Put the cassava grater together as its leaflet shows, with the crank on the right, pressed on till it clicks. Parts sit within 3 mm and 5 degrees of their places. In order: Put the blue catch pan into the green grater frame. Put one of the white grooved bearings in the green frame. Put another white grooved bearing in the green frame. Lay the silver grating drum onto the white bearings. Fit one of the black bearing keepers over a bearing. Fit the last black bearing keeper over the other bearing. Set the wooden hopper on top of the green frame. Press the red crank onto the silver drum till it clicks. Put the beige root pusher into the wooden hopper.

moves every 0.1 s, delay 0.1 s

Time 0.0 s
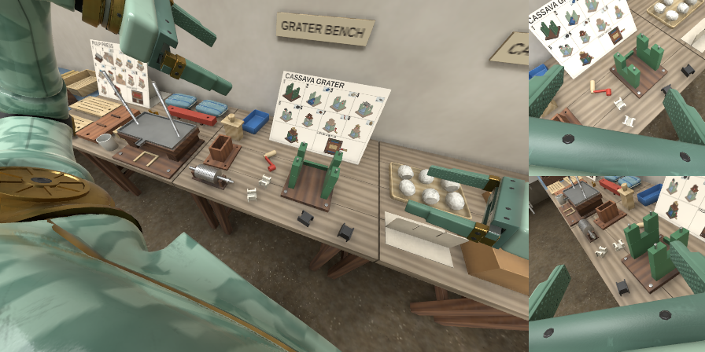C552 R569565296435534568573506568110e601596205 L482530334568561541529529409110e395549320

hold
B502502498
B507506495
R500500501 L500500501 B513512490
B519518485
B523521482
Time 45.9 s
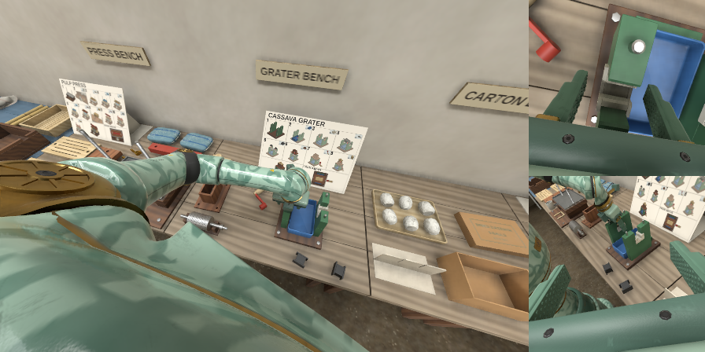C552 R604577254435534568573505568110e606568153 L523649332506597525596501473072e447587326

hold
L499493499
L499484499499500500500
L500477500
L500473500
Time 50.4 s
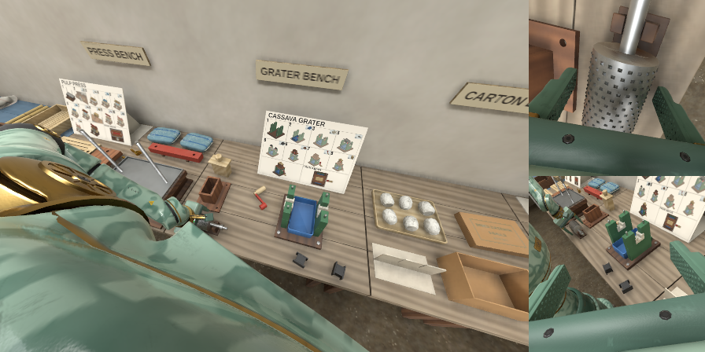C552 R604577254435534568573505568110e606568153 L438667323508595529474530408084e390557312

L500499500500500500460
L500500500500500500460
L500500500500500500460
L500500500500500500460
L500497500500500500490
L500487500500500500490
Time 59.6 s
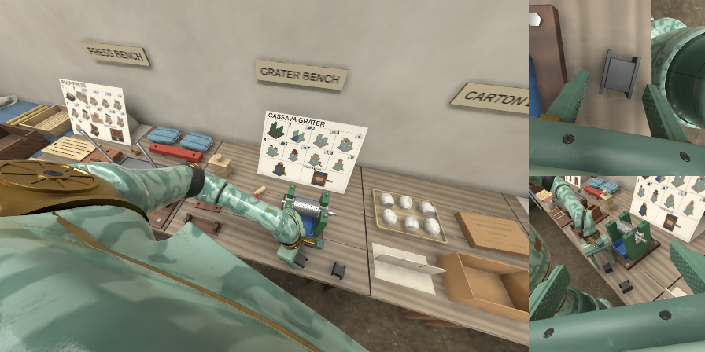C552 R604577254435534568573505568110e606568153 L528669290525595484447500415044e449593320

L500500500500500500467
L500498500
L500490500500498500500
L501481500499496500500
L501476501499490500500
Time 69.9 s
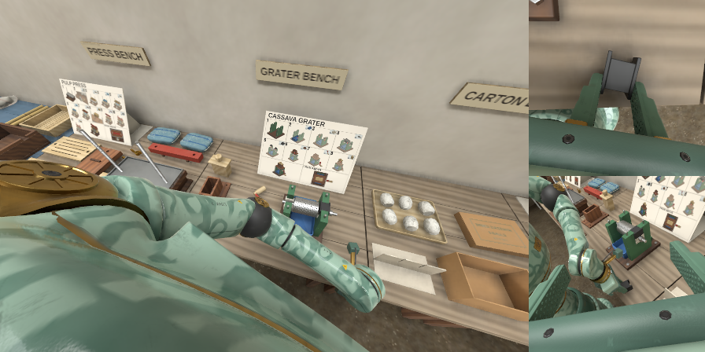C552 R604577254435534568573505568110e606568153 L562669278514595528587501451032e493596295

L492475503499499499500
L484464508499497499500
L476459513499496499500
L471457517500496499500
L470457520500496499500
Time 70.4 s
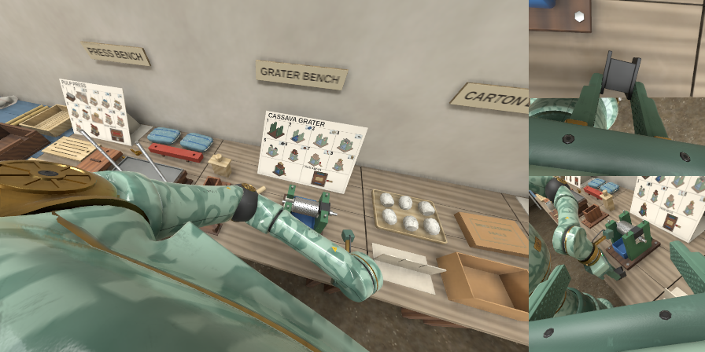C552 R604577254435534568573505568110e606568153 L553652281516595527589498455032e485595304

L471459524499495499500
L472462527499495499500
L472465532500496499500
L473468536500496499500
L474473541499495499500
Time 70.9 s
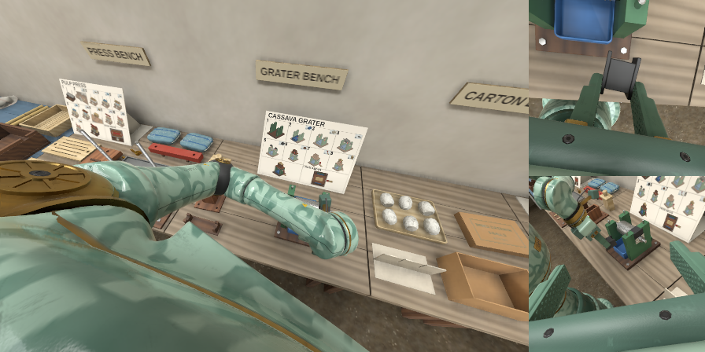C552 R604577254435534568573505568110e606568153 L538631296518595527592494462032e471590320

L474477544499495499500
L475482546499496498500
L475487547499496498500
L477498546500496498500
L480509540500496498500
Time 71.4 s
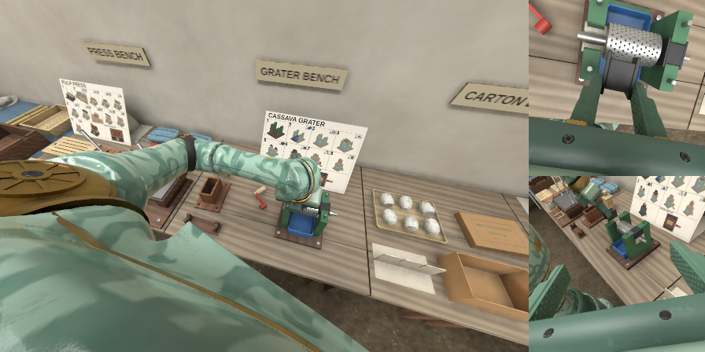C552 R604577254435534568573505568110e606568153 L525622320519595527595490470032e450580331

L487517526
L494518511
L498512502
L500504500
hold
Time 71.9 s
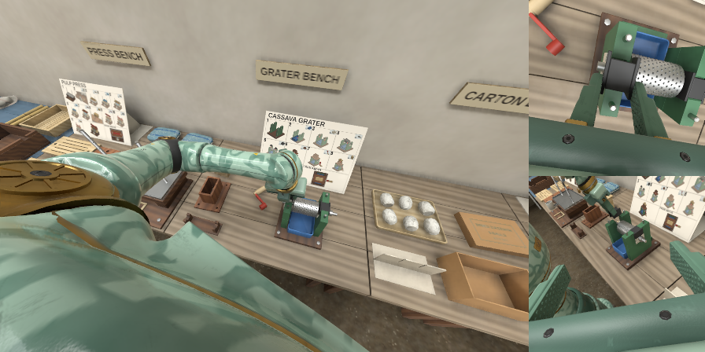C552 R604577254435534568573505568110e606568153 L520629330519594527595489472032e439580330

hold
L500503499
L501506498500500501500
L500508498
L500507499
L501504500
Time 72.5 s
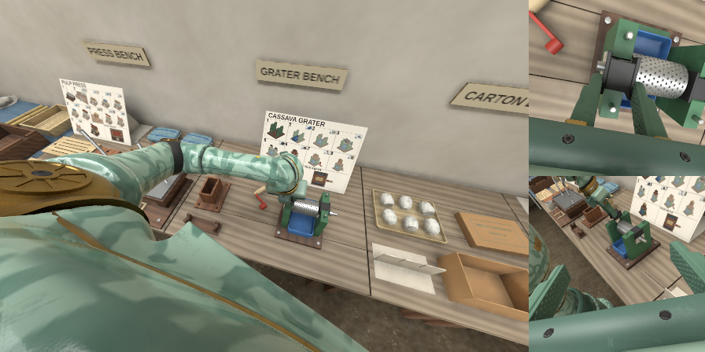C552 R604577254435534568573505568110e606568153 L520632329518595527596490472032e440581329

L502502499
L502504499500500501500
L502505500500500503500
L501506499501500505500
L501507499502500507500
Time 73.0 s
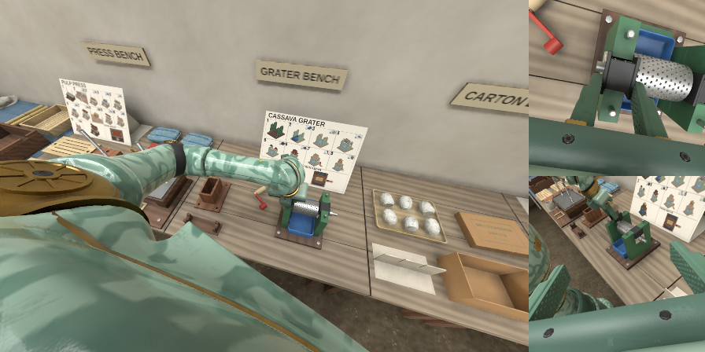C552 R604577254435534568573505568110e606568153 L521634329516595527596492473032e442582329

L501507500502501506500
L501507500501500505500
L500509499
L500508499
L500505499
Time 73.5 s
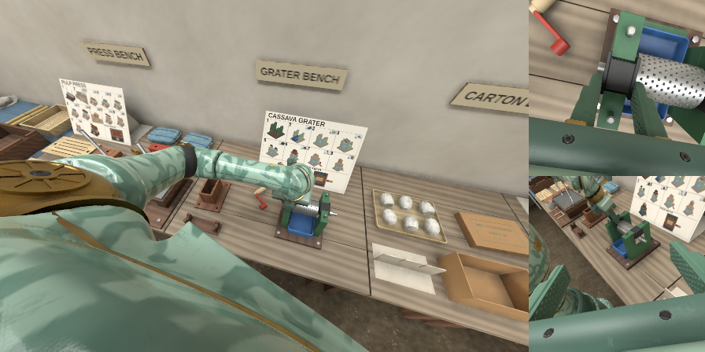C552 R604577254435534568573505568110e606568153 L522638329506595530596502473032e447584328

L500502500500501500500
hold
hold
L500500500500500500500
hold
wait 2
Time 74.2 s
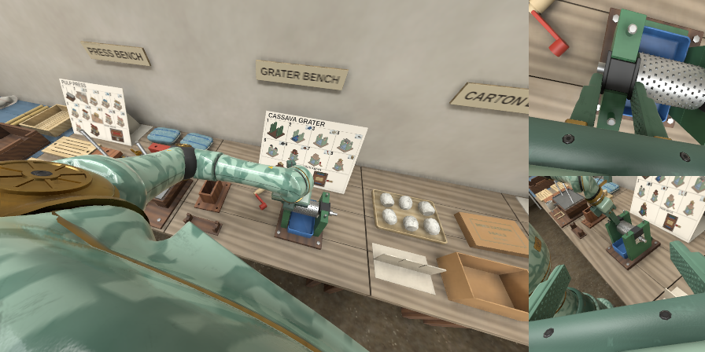C552 R604577254435534568573505568110e606568153 L522639329507595531596502472032e447584328

hold
hold
hold
hold
L500500500500500500534
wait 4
L500493500
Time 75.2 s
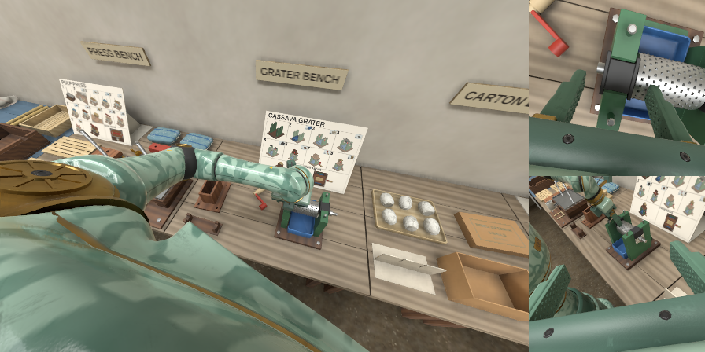C552 R604577254435534568573505568110e606568153 L522639329507595531596502472066e447584328

L500484500
L493480502499496500500
L482481506500490501500
L473484510500485500500
L467487512500482500500
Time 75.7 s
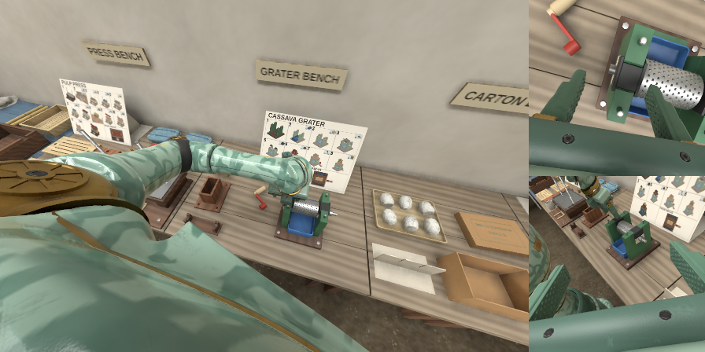C552 R604577254435534568573505568110e606568153 L517631331504595531598502482066e445581331

L464490514500481500500
L464492514500481501500
L463495514500481501500
L463497513500481500500
L462498513500481500500
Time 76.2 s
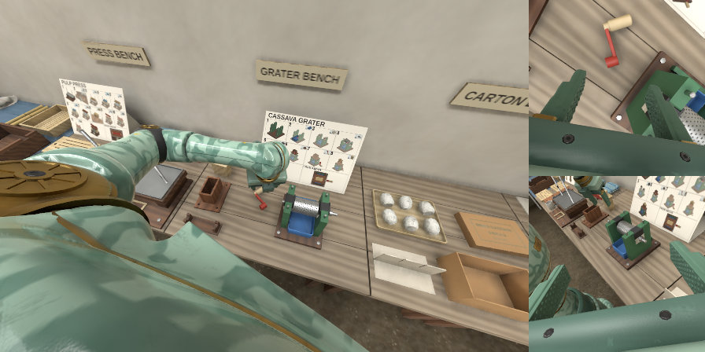C552 R604577254435534568573505568110e606568153 L497626338493595531599501517066e431573332

L463498513500481501500
L463499514500481501500
L463501513500481500500
L463502513500481500500
L463503513500481500500
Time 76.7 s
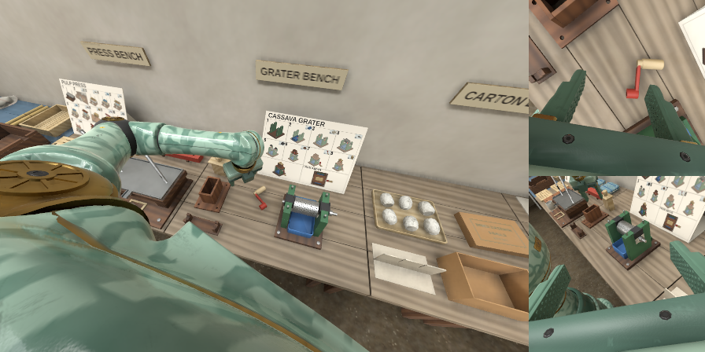C552 R604577254435534568573505568110e606568153 L477626345483595527586501551066e416566330

L464505513500481500500
L464507512500481500500
L465509512500482500500
L466512512500482500500
L467516511500481500500
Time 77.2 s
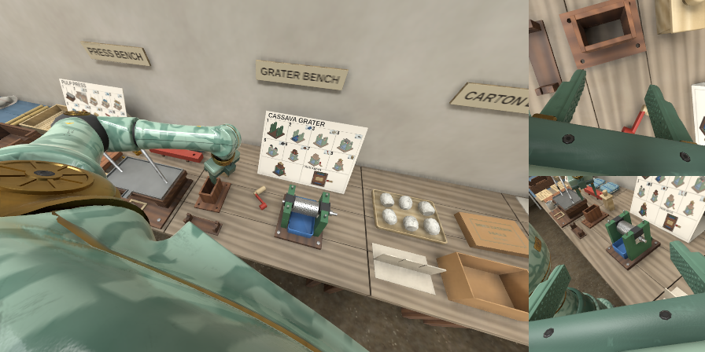C552 R604577254435534568573505568110e606568153 L458630352475595519563501578066e404560325

L469519510500481500500
L472522509500482500500
L476526507500482500500
L481525505500484500500
L487522504500487500500
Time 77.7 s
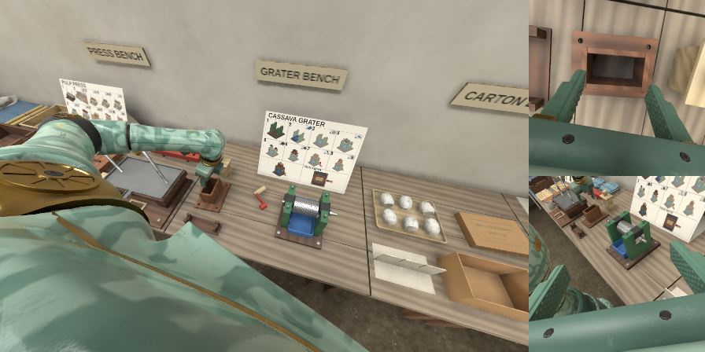C552 R604577254435534568573505568110e606568153 L443643357470595509532501595066e401559322

L493514502500492500500
L497505500
L500500500501499500500
L500499500
hold
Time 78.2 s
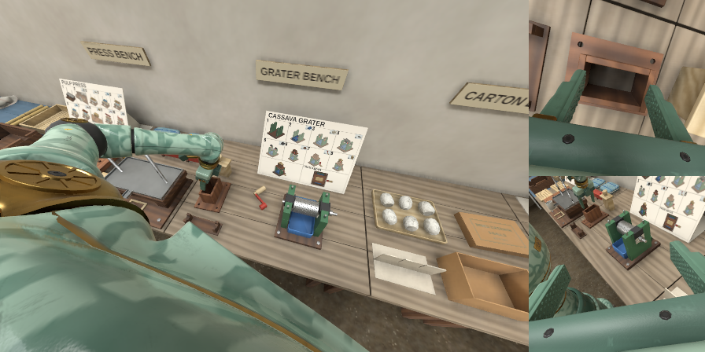C552 R604577254435534568573505568110e606568153 L440648358469595506522501598066e402562322

L500500500500501500540
L500506499500501500540
L500515499500501500540
L500523499500501500511
L500527499
